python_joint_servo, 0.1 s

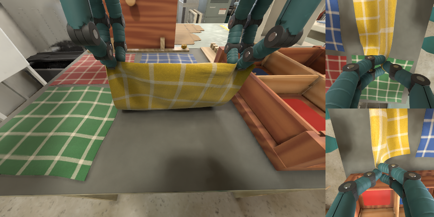R joints 110 61 -94 126 -83 71 -95, 355 -124 146, 0 0 -100, 100 2 0, 0, tips 0 -5 145, 12 5 146, -12 7 147. L joints 105 53 -87 122 -84 76 -89, 361 79 147, 0 0 -100, -100 -2 0, 0, tips 0 13 143, 12 2 144, -12 3 144. Torso joints 469. Base. Head 0 48. Camera 186 0 218, 67 0 -74, 0 -100 0
right.servo_j([1.912, 1.063, -1.644, 2.208, -1.447, 1.239, -1.664])
right.gripper.move(0.000)
right.move_thumb(0.000, -0.005, 0.145)
right.move_index(0.012, 0.005, 0.146)
right.move_middle(-0.012, 0.007, 0.147)
left.servo_j([1.840, 0.918, -1.513, 2.121, -1.468, 1.331, -1.554])
left.gripper.move(0.000)
left.move_thumb(0.000, 0.013, 0.143)
left.move_index(0.012, 0.002, 0.144)
left.move_middle(-0.012, 0.003, 0.144)
torso.move(0.469)
base.move(0.000, 0.000, 0.000)
head.move(-0.001, 0.837)

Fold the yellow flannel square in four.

right.servo_j([1.890, 1.058, -1.658, 2.257, -1.494, 1.219, -1.608])
right.move_thumb(0.000, 0.020, 0.131)
right.move_index(0.012, -0.013, 0.137)
right.move_middle(-0.012, -0.013, 0.136)
left.servo_j([1.820, 0.907, -1.528, 2.164, -1.507, 1.313, -1.501])
left.move_thumb(0.000, -0.004, 0.135)
left.move_index(0.012, 0.016, 0.136)
left.move_middle(-0.012, 0.016, 0.137)
